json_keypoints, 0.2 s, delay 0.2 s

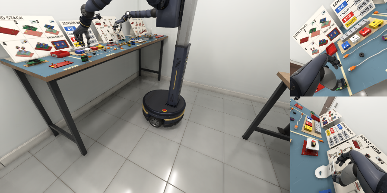R 705 -86 975, 15 21 -97, 55 80 26, 34, tips 15 22 125, 24 71 125, 6 71 125, -10 40 66, -22 39 59. L 434 599 949, 0 -1 -100, -100 -4 0, 38, tips 15 -20 124, 24 -73 126, 6 -73 125, -10 -41 65, -21 -39 59. Base. Camera -370 1202 1127, 39 -73 -55, -88 -48 2
{"right": {"points": [686.9, -111.4, 1090.9, 690.1, -107.5, 968.0, 719.4, -64.8, 981.8], "thumb": [14.8, 22.3, 124.6], "index": [24.0, 70.9, 125.5], "middle": [6.0, 70.9, 125.1], "ring": [-10.1, 40.3, 65.9], "little": [-21.8, 39.5, 59.4]}, "left": {"points": [433.6, 600.4, 1068.6, 404.9, 598.1, 948.6, 462.5, 600.5, 948.6], "thumb": [14.8, -20.4, 124.2], "index": [23.8, -72.8, 125.6], "middle": [6.3, -73.0, 125.4], "ring": [-10.0, -40.6, 65.5], "little": [-21.5, -39.2, 59.2]}, "base": [0.0, 0.0, 0.000]}

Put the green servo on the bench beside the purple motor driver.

{"right": {"points": [687.0, -111.5, 1090.8, 690.3, -107.7, 967.9, 719.5, -65.1, 981.7], "thumb": [14.8, 23.2, 124.1], "index": [23.5, 70.0, 125.0], "middle": [5.9, 71.0, 125.0], "ring": [-10.1, 40.2, 65.8], "little": [-21.7, 39.6, 59.2]}, "left": {"points": [411.6, 646.6, 1048.1, 383.5, 644.7, 928.0, 440.7, 647.5, 928.2], "thumb": [15.2, -21.3, 123.8], "index": [23.6, -72.4, 125.5], "middle": [6.3, -72.6, 125.2], "ring": [-10.0, -40.6, 65.4], "little": [-21.2, -39.3, 59.2]}, "base": [0.0, 0.0, 0.001]}
